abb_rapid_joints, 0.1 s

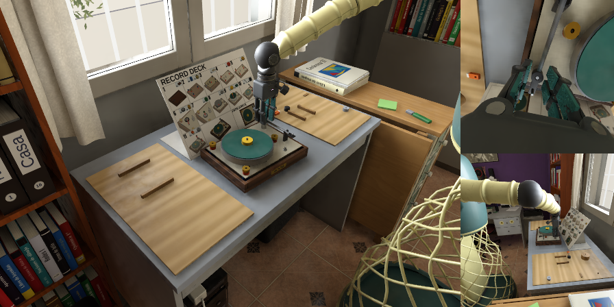R joints 85 7 67 82 88 67 73, 717 173 102, -1 0 -100, -7 100 0, 31. Torso joints 779. Base. Camera -58 887 734, 64 -46 -61, -59 -81 -1
MoveAbsJ [85.0,6.6,67.3,82.4,88.4,66.5,73.2], vmax, fine, tool0;
g_MoveTo 30.7;
Set_torso [779.0];
Set_base [0.0,0.0,0.0];

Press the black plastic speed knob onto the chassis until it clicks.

MoveAbsJ [85.6,6.8,67.6,83.1,88.8,67.0,73.5], vmax, fine, tool0;
